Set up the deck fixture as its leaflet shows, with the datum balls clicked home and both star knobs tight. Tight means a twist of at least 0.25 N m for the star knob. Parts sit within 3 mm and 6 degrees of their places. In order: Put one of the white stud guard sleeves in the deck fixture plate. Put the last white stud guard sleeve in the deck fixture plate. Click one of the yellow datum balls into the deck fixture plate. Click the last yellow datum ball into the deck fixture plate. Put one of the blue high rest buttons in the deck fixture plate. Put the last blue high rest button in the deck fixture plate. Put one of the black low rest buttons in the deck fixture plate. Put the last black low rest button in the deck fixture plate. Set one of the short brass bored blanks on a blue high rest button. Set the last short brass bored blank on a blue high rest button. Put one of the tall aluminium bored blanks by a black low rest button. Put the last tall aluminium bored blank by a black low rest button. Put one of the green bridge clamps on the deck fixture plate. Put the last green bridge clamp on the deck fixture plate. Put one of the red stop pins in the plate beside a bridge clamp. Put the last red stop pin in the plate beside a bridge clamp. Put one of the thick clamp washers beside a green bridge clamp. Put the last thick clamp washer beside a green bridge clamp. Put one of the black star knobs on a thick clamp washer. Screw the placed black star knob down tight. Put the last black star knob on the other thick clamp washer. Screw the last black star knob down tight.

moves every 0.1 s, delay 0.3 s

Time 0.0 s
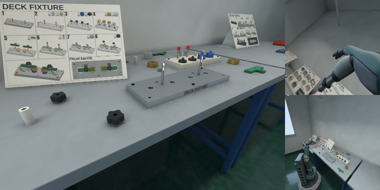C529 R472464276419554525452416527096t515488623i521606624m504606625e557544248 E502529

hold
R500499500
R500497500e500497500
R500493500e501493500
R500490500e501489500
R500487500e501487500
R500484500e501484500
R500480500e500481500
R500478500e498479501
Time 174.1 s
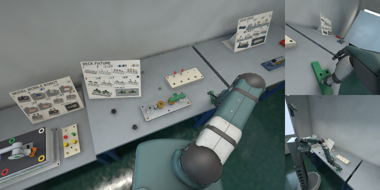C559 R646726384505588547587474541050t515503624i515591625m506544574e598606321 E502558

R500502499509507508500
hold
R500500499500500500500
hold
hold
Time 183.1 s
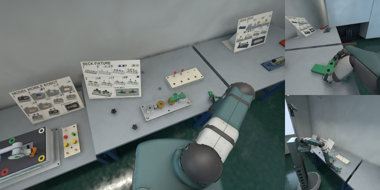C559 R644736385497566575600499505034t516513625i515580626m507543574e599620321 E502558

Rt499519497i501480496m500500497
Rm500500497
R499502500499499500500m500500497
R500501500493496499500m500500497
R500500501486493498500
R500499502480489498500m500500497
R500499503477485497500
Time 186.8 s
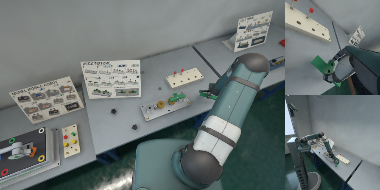C559 R620715381515599496538498592034t515513624i515579625m507545563e586585324 E502558

R443489490500490500500
R443491491500489500500
R443492491499489500500
R443492490499488501500
R442493490499488501500
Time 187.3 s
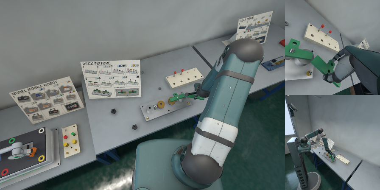C559 R591708376515599498522498597034t516513624i515578625m507545563e572572325 E502558

R442494490500487500500
R441496490500487500500
R441497490500486501500
R441498490500486501500
R442499489500486500500
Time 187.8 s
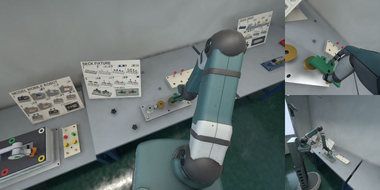C559 R561705371515599501500499600034t516513624i515578625m507545563e556566326 E502558

R442501489499485500500
R445504490499486500500
R456507492500489501500
R470509495500493501500
R484506497
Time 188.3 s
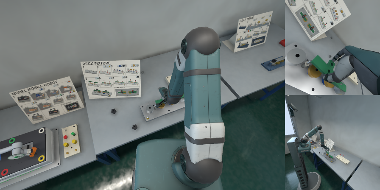C559 R532705366515599505474499596034t516513624i515578625m507545563e538565326 E502558

R494501499500499500500
hold
hold
R499499500500500500500
hold
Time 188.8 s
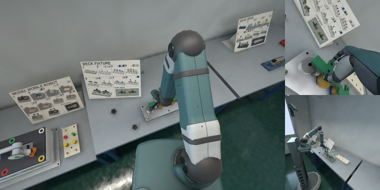C559 R521708365513599506465499594034t516513624i515578625m507545563e529568328 E502558

hold
R498503499499500500500
R496508498498499500500
R497511498
R499512499
R501515500
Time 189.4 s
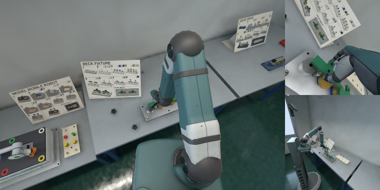C559 R520709364513599505465500594034t516513624i515578625m507545563e529568328 E502558

R500516500
R500512500500499499500t502519497
R500506500501498498500
R500502500501498499500
hold
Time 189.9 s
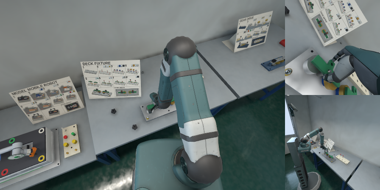C559 R520717364513599504464501593034t515513624i515578625m507545563e528576332 E502558

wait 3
Rt501510499i501490499
Rt500499500i500499500
Rt500498500i500502500
Rt500496500i500504500
Rt500496500i500506500m500499503
Rt499497500m500499507
Rt499499500m500498507
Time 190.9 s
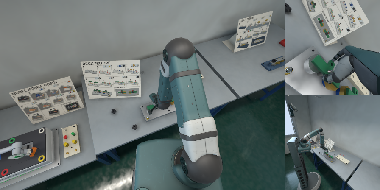C559 R520718364515599506462500593037t516510625i515580625m507545563e527577333 E502558

Rt499501500m500499507
R500498500t500499500i501502500m500500505
R501493500
R502491501i500502500m500501502
R503491503500501500500
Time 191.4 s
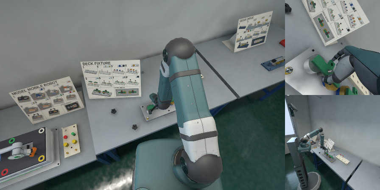C559 R520718364515599505462501593041t515508625i515585625m507543571e527577333 E502558

R503494504
R502497502500501500500
hold
hold
hold
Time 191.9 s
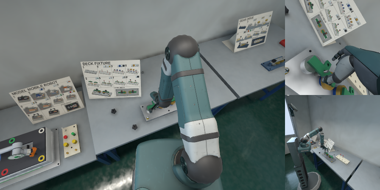C559 R521714365515599505463501593044t516507625i515587625m507544574e528574331 E502558

Rt499499500i501501500m500500501
Rt499495501i502506501m499500512
Rt500489500i505512500m498509532
Rt500485499i506513500m499538547
Rt500486498i506512498m501560538
Ri504507498m502545519
Rm502527502
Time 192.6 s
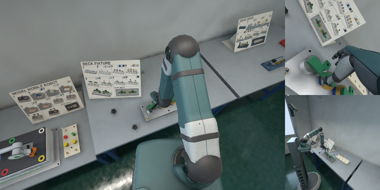C559 R521714365515599505463500593057t515499625i518596626m505546597e529574331 E502558

Rm500512499
Ri501501500
R501500501t500508501i501494501m500494500
R505496507500502500500t500516501i500483501m500488500
R512492515500505501500t500515501m500488500
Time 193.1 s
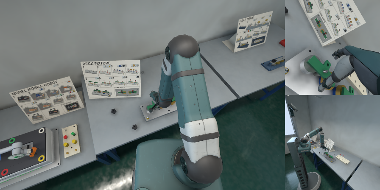C559 R521714365515599505463500593096t515488623i523605624m506604625e529574331 E502558

R521489526500509502500t500513500i500487500m500488500
R528488535500511502500t500513500i500487500m500488500
R532489540500511502500t500514500i500487500m500488500
R534490542500511502500t500513500i500488500m500488500
R535491542500511502500t500510500i500489500m500488500
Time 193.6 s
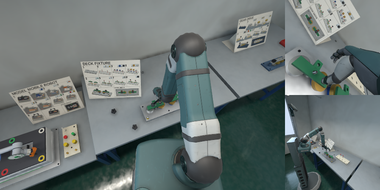C559 R528711374513599504472500596068t515506624i524587625m506589625e533572331 E502558

R536492541501511502500t500508500i500496500m500489500
R535493541501510502500t500502500i500496500m500495500
R535493541501510502500t500503500i500498500m500496500
R535494542501509502500t500501500i500498500m500499500
R535495542501509502500t501508499i500496500m500496499
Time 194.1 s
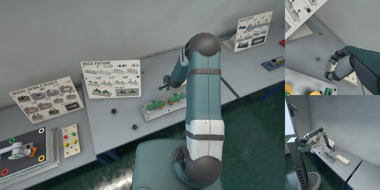C559 R545706395509600502493499600034t515522624i524571625m506571625e544572331 E502558

R535496541502509502500t500502500i500499500m500499500
R535497542502508502500
R535498542501508502500
R535499542501508502500i500501500
R534501540502507502500t500499500
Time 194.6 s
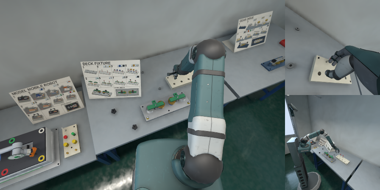C559 R564703418505600502510498600026t515527624i524568625m506568625e553580335 E502558

R532503538502507502500
R525507530502505501500
R517510520502503501500
R508507510
hold
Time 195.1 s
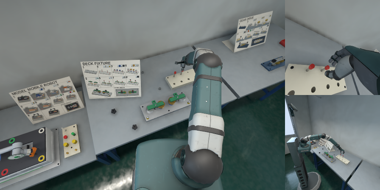C559 R581704439501600502523498597029t515525624i524569625m506568625e560598339 E502558

hold
hold
R500500500500500500500
hold
hold
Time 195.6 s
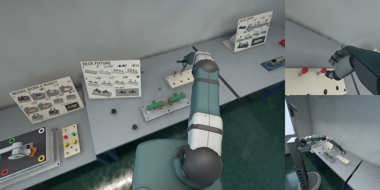C559 R584706443501600503525496597029t515525624i524569625m506568625e562607340 E502558

R500507499
R500514499
R500519500
R500520500t500505500i500496500m500495500
R500516499
R500511499t500505500i500496500m500495500
R500505500t500504500i500495500m500495500
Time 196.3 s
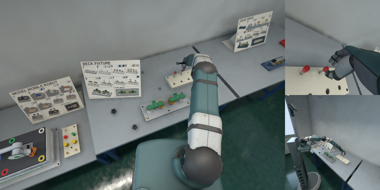C559 R584711443501600503525497597029t515525624i524569625m506568625e562611341 E502558

Rt500504500m500495500
Rt500504500i500495500m500495500
Rt500504500i500495500m500495500
Rt500499500i500495500m500500499
R500501500t500504499i500499500m500498499
